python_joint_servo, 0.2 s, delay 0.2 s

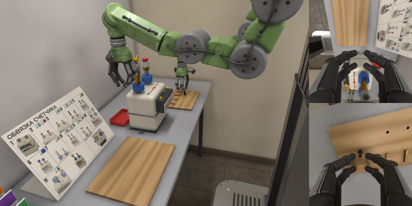R joints 28 14 24 54 144 110 36, 500 -423 761, 0 0 -100, 17 99 0, 22, tips 18 -19 147, 18 19 146, -18 19 146, -18 -19 147. L joints -5 17 71 27 117 151 -58, 592 152 1030, 0 1 -100, 100 -1 0, 15, tips 19 15 147, 18 -15 146, -18 -15 146, -18 15 147. Torso joints 737. Base. Camera 147 891 1370, 35 -81 -46, -93 -36 -7
right.servo_j([0.494, 0.237, 0.410, 0.935, 2.519, 1.926, 0.626])
right.gripper.move(0.022)
right.move_thumb(0.018, -0.019, 0.147)
right.move_index(0.018, 0.019, 0.146)
right.move_middle(-0.018, 0.019, 0.146)
right.move_ring(-0.018, -0.019, 0.147)
left.servo_j([-0.090, 0.292, 1.236, 0.466, 2.037, 2.640, -1.017])
left.gripper.move(0.015)
left.move_thumb(0.019, 0.015, 0.147)
left.move_index(0.018, -0.015, 0.146)
left.move_middle(-0.018, -0.015, 0.146)
left.move_ring(-0.018, 0.015, 0.147)
torso.move(0.737)
base.move(0.000, 0.000, 0.000)

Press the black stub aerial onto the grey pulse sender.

right.servo_j([0.494, 0.268, 0.356, 0.901, 2.561, 1.841, 0.668])
right.gripper.move(0.019)
right.move_thumb(0.018, -0.016, 0.147)
right.move_index(0.018, 0.017, 0.146)
right.move_middle(-0.018, 0.017, 0.146)
right.move_ring(-0.018, -0.016, 0.147)
left.move_thumb(0.019, 0.015, 0.146)
left.move_index(0.018, -0.016, 0.146)
left.move_ring(-0.018, 0.015, 0.146)
torso.move(0.738)
